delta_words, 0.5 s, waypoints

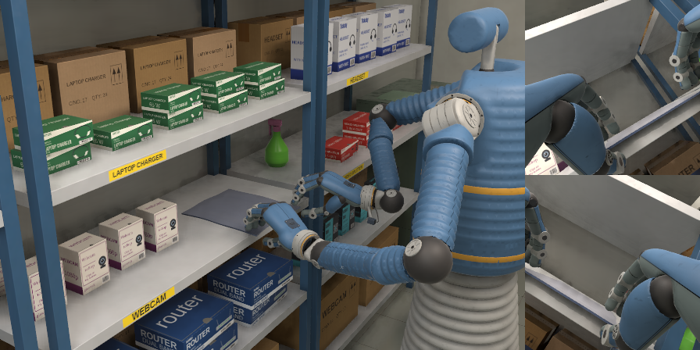R 134 872 2074, -75 60 29, -56 -80 22, 29, tips 27 47 197, 37 101 199, 7 103 199, -22 104 194. L 1 880 1883, -51 58 64, 37 81 -45, 37, tips 27 -42 198, 37 -105 200, 7 -105 200, -22 -105 194. Camera 1893, 0 34 94, 100 1 0

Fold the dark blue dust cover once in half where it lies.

R left 20 down 10 away 12 tipaway 1 tipleft 1 open 1t499500500i500502500m500500500r500501500 L left 14 down 2 away 8 tipleft 1 close 25t501486497i500508498m500505498r500501500
